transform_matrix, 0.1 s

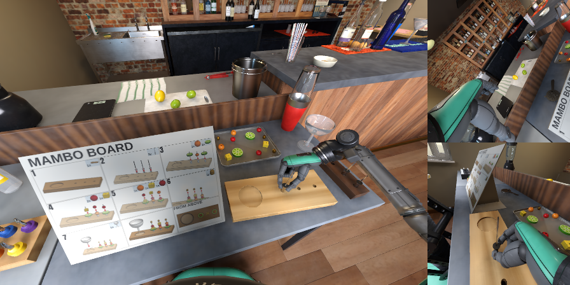R 366 -239 49, -47 26 -84, 44 90 3, 0, tips 16 37 124, 16 59 125, 7 45 63, -10 43 56, -22 42 51. L 320 422 454, 35 10 -93, -91 28 -31, 96, tips 15 12 123, 21 -106 124, 4 -106 125, -13 -107 122, -28 -104 102. Base. Head 0 42. Camera 103 0 512, 71 0 -70, 0 -100 0
right matrix: -0.764 0.439 -0.472 0.366 0.353 0.898 0.264 -0.239 0.540 0.035 -0.841 0.049; gripper: 0.000; thumb: 0.016 0.037 0.124; index: 0.016 0.059 0.125; middle: 0.007 0.045 0.063; ring: -0.010 0.043 0.056; little: -0.022 0.042 0.051
left matrix: -0.228 -0.910 0.346 0.320 -0.955 0.278 0.103 0.422 -0.190 -0.307 -0.933 0.454; gripper: 0.096; thumb: 0.015 0.012 0.123; index: 0.021 -0.106 0.124; middle: 0.004 -0.106 0.125; ring: -0.013 -0.107 0.122; little: -0.028 -0.104 0.102
base: 0.000 0.000 0.000
head: -0.001 0.732

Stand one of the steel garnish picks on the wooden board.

right matrix: -0.758 0.439 -0.482 0.366 0.346 0.897 0.274 -0.240 0.553 0.041 -0.832 0.047; thumb: 0.016 0.045 0.122; index: 0.018 0.050 0.122; ring: -0.010 0.044 0.055; little: -0.021 0.042 0.051
left matrix: -0.228 -0.910 0.346 0.320 -0.955 0.278 0.103 0.422 -0.190 -0.307 -0.932 0.454
head: -0.004 0.730
